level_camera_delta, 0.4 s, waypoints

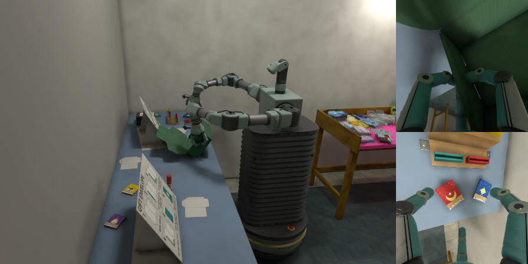R -55 782 2296, -27 90 35, 41 -22 89, 117, tips 0 -67 147, 58 33 147, -57 33 146. L 16 800 1652, 17 99 0, -1 0 100, 6, tips 0 14 131, 6 -7 129, -6 -7 130. Base. Camera 896, 0 40 92, 100 0 0

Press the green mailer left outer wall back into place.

R501500500500500500499t500500500i499500500m500500500 L507501500500500508494t500487492i489509489m510510492 B500500500
